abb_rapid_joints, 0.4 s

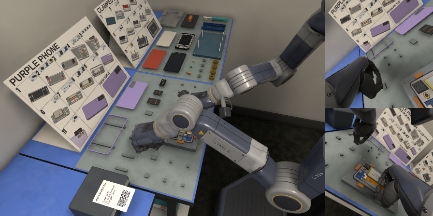R joints 21 19 -74 104 -14 -83 53, 429 1 25, 7 0 -100, 100 5 7, 0, tips 18 36 106, 19 54 108, 7 44 68, -10 41 61, -21 40 55. L joints -6 17 -3 95 -5 -76 8, 531 148 34, 0 0 -100, -100 0 0, 0, tips 18 -40 106, 19 -51 107, 7 -44 64, -10 -43 57, -22 -41 52. Torso joints 581. Base. Camera 346 537 636, 23 -67 -71, -95 -30 -3
T_ROB_R: MoveAbsJ [21.0,19.4,-74.3,103.6,-13.6,-83.5,52.6], vmax, fine, tool0;
T_ROB_R: g_MoveTo 0.0;
T_ROB_R: Set_thumb [17.6,36.3,106.1];
T_ROB_R: Set_index [18.8,53.8,108.0];
T_ROB_R: Set_middle [6.6,43.6,68.2];
T_ROB_R: Set_ring [-9.5,41.2,60.5];
T_ROB_R: Set_little [-21.2,40.3,55.2];
T_ROB_L: MoveAbsJ [-5.5,17.5,-3.1,95.5,-4.5,-76.3,8.3], vmax, fine, tool0;
T_ROB_L: g_MoveTo 0.0;
T_ROB_L: Set_thumb [17.6,-39.9,106.1];
T_ROB_L: Set_index [19.3,-50.6,107.5];
T_ROB_L: Set_middle [6.7,-44.3,64.3];
T_ROB_L: Set_ring [-10.2,-42.5,57.2];
T_ROB_L: Set_little [-21.6,-41.1,52.3];
Set_torso [580.8];
Set_base [0.0,0.0,0.0];

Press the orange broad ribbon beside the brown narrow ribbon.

T_ROB_R: MoveAbsJ [20.0,19.5,-74.7,103.4,-14.0,-83.9,53.7], vmax, fine, tool0;
T_ROB_R: g_MoveTo 0.2;
T_ROB_R: Set_thumb [18.3,37.8,105.6];
T_ROB_R: Set_index [18.8,52.4,107.3];
T_ROB_R: Set_middle [6.5,43.6,68.7];
T_ROB_R: Set_ring [-9.7,41.0,61.1];
T_ROB_R: Set_little [-20.9,40.3,55.2];
T_ROB_L: Set_thumb [17.6,-43.9,104.1];
T_ROB_L: Set_index [19.9,-47.1,105.7];
T_ROB_L: Set_middle [6.7,-44.4,64.2];
T_ROB_L: Set_ring [-10.4,-42.4,57.1];
T_ROB_L: Set_little [-21.1,-40.5,53.0];
Set_base [0.1,0.1,0.0];
